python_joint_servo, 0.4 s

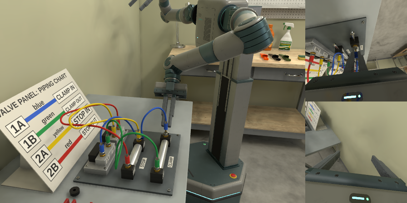R joints 7 82 51 138 -83 94 24, 423 -435 483, 76 14 -64, 30 -94 16, 128. L joints 92 63 -122 123 -143 94 -49, 549 513 99, 35 62 -70, -87 49 0, 13. Torso joints 786. Base. Camera 839 1250 549, -28 -87 -41, -95 30 0
right.servo_j([0.118, 1.423, 0.894, 2.410, -1.444, 1.645, 0.421])
right.gripper.move(0.128)
left.servo_j([1.609, 1.093, -2.123, 2.141, -2.495, 1.634, -0.852])
left.gripper.move(0.013)
torso.move(0.786)
base.move(0.000, 0.000, 0.000)

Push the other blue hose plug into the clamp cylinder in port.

left.servo_j([1.592, 1.088, -2.126, 2.132, -2.507, 1.625, -0.842])
left.gripper.move(0.000)
